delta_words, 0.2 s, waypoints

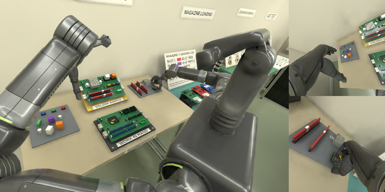R 185 614 962, 0 100 0, -60 0 80, 17, tips 17 23 107, 17 68 108, 6 44 64, -10 41 57, -21 41 52. L -205 315 415, 0 100 0, 81 0 -58, 96, tips 15 12 123, 21 -106 124, 4 -106 125, -13 -107 122, -28 -104 102. Camera 638, 10 59 80, 99 -16 0

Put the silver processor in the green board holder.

R left 5 up 37 near 8 tipaway 0 close 15t500506497i501492497m500501498r500500500l500501499 L near 1
